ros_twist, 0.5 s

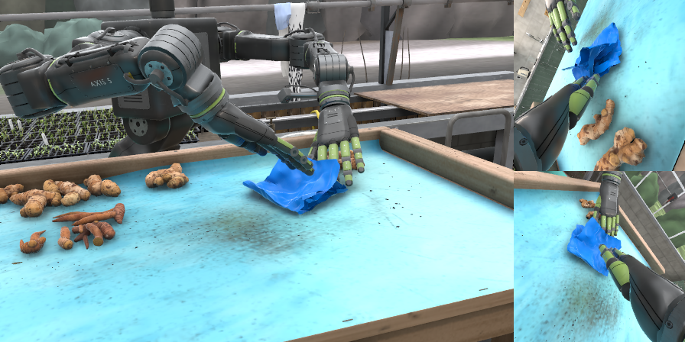R 511 -433 948, 4 -7 -100, 49 87 -4, 29, tips 56 104 74, 27 141 99, 5 154 102, -17 142 101, -40 123 85. L 562 -170 890, 19 7 -98, -25 97 2, 30, tips 55 -104 75, 27 -143 97, 5 -154 101, -18 -145 98, -40 -123 85. Camera 843 -971 1181, -48 82 -31, 87 49 -5

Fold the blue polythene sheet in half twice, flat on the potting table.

right_twist: {linear: {x: 0.027, y: 0.036, z: -0.072}, angular: {x: 0.00, y: 0.00, z: 0.00}}
right_gripper: {position: 0.029}
right_thumb: {thumb_x: 0.000, thumb_y: 0.000, thumb_z: 0.000}
right_index: {index_x: 0.000, index_y: 0.000, index_z: 0.000}
right_middle: {middle_x: 0.000, middle_y: 0.000, middle_z: 0.000}
right_ring: {ring_x: 0.001, ring_y: -0.001, ring_z: 0.003}
right_little: {little_x: 0.000, little_y: 0.000, little_z: 0.000}
left_twist: {linear: {x: 0.000, y: 0.000, z: 0.000}, angular: {x: 0.00, y: 0.00, z: 0.00}}
left_gripper: {position: 0.027}
left_thumb: {thumb_x: 0.000, thumb_y: 0.000, thumb_z: 0.000}
left_index: {index_x: -0.001, index_y: 0.000, index_z: 0.002}
left_middle: {middle_x: -0.002, middle_y: 0.002, middle_z: 0.002}
left_ring: {ring_x: 0.000, ring_y: 0.000, ring_z: 0.000}
left_little: {little_x: 0.000, little_y: 0.000, little_z: 0.000}
